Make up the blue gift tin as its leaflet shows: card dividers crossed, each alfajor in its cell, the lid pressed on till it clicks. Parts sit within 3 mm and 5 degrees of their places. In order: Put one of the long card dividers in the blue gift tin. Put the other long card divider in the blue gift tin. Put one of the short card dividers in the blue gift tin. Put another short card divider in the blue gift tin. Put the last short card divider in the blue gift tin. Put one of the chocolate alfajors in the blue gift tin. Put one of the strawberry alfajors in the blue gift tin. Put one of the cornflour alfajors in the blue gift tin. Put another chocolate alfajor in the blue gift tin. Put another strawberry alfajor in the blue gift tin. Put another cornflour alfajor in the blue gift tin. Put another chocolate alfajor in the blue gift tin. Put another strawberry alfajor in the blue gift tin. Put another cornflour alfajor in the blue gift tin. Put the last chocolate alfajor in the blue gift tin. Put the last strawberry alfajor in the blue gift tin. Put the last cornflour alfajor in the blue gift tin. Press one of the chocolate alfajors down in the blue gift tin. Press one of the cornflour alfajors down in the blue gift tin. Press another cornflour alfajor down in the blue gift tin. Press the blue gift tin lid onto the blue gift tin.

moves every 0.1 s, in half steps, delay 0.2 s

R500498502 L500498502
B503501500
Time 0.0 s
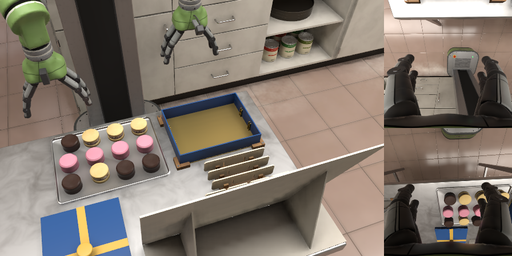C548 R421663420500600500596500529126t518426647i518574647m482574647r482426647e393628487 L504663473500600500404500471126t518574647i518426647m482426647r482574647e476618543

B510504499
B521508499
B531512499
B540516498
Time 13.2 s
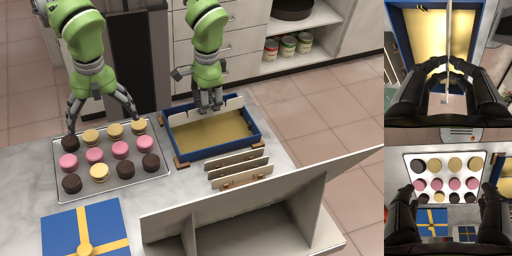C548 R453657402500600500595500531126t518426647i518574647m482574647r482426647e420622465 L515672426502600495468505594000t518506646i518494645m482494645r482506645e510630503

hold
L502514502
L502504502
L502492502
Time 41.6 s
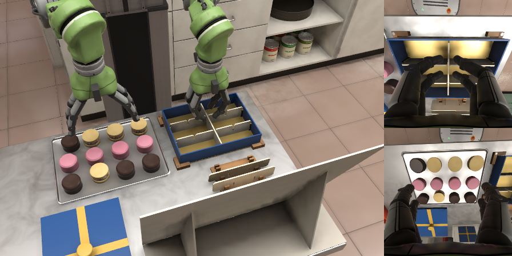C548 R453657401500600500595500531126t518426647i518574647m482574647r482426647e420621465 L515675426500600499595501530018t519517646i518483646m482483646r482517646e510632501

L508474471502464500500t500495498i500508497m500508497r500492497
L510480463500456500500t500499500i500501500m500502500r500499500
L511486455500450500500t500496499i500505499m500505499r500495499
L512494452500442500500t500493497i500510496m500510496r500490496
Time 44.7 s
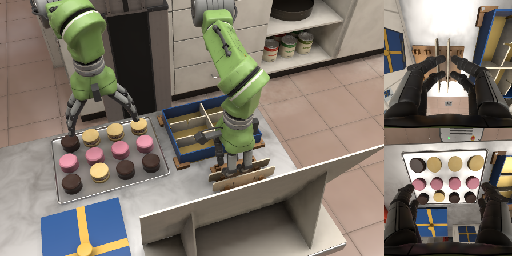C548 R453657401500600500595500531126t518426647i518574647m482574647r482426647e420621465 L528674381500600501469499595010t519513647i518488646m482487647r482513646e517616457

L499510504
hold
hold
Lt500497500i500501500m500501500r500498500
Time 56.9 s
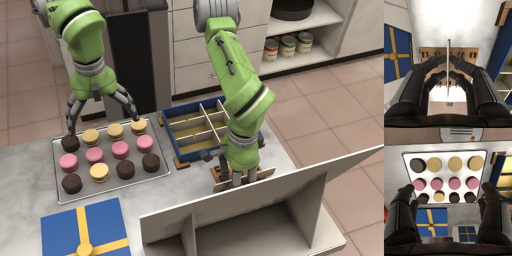C548 R453657401500600500595500531126t518426647i518574647m482574647r482426647e420621465 L530679374500600500469500595001t519508647i518491647m482491647r482509647e518616451

Lt500476487i500529481m500529481r500467480
Lt500475485i500532478m500531478r500466477
Li500531479m500531479r500467478
Lt500477486
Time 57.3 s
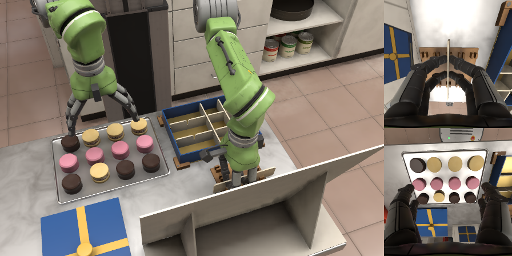C548 R453657401500600500595500531126t518426647i518574647m482574647r482426647e420621465 L530679374500600500469500595000t519506646i518493646m482494646r482507646e518616451

L500496500
L500486500
L500474502
L499464504
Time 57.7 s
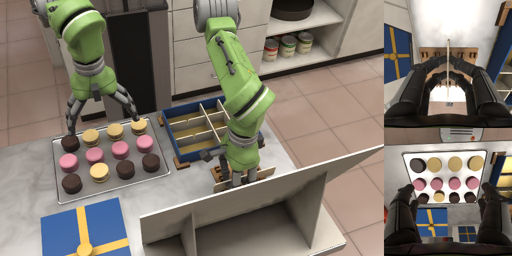C548 R453657401500600500595500531126t518426647i518574647m482574647r482426647e420621465 L530679374500600500469500595000t519506646i518493646m482494646r482507646e518616451

L497456505500502500500
L491458514500512500500
L486464526500524500500
L480470539502534502500
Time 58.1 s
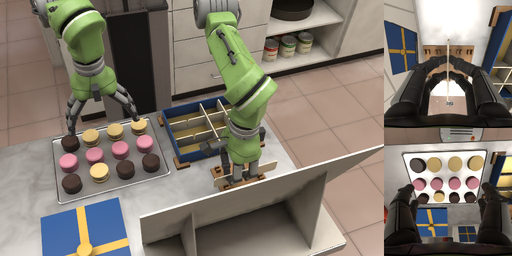C548 R453657401500600500595500531126t518426647i518574647m482574647r482426647e420621465 L530672374500600499469501595000t519506646i518493646m482494646r482507646e518613451

L474476546502542502500e490510537
L470488557500552502500e488520547
L464496566499560504500e486522556
L461500569501566504500e488520559
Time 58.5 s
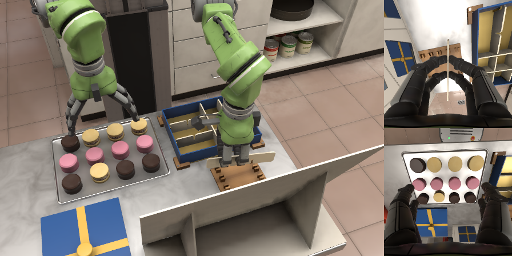C548 R453657401500600500595500531126t518426647i518574647m482574647r482426647e420621465 L526665381499600499493501600000t519506646i518493646m482494646r482507646e516613458

L461502569501568504500e488518559
Re500498498 L460502571501566504500e488520559
L460502571502566502500
L460502571500568502500
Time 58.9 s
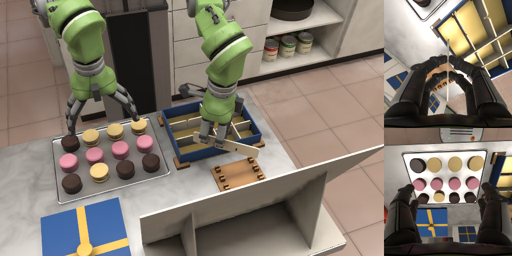C548 R453657401500600500595500531126t518426647i518574647m482574647r482426647e420621465 L518665395496600499539503592000t519506646i518493646m482494646r482507646e513618471

L459502569499566504500
L462506564501560504500
L468506555502552502500
L476508544502542502500
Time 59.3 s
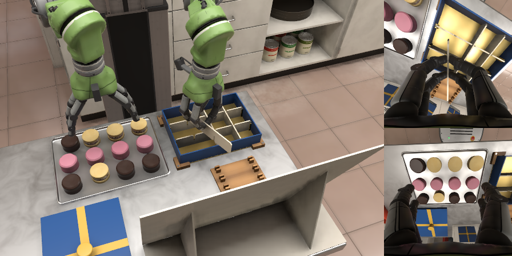C548 R453657401500600500595500531126t518426647i518574647m482574647r482426647e420621465 L509665410495600499578505563000t519506646i518493646m482494646r482507646e511622485

L483508533502530502500
L487508522502520502500
L493506513502510500500
L497504505502504500500
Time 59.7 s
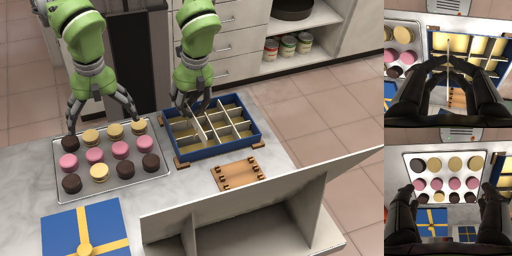C548 R453657401500600500595500531126t518426647i518574647m482574647r482426647e420621465 L503666419493600501593506536000t519506646i518493646m482494646r482507646e510624493

hold
hold
hold
hold
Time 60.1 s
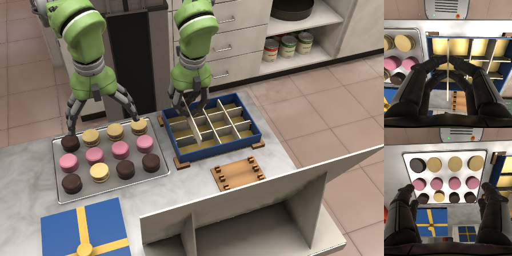C548 R453657401500600500595500531126t518426647i518574647m482574647r482426647e420621465 L502668421493600503595506531000t519506646i518493646m482494646r482507646e510624494

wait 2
L501500504499500496500
L501504504499500494500
L501510504
L499512504500500498500
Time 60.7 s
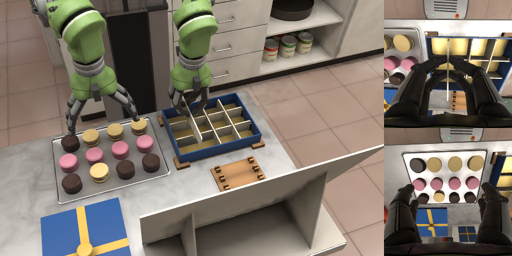C548 R453657401500600500595500531126t518426647i518574647m482574647r482426647e420621465 L503668421495600502595504531000t519506646i518493646m482494646r482507646e510624494

L500512502497500497500
L500512502495500497500
L499516504494500499500
L499518506494500499500
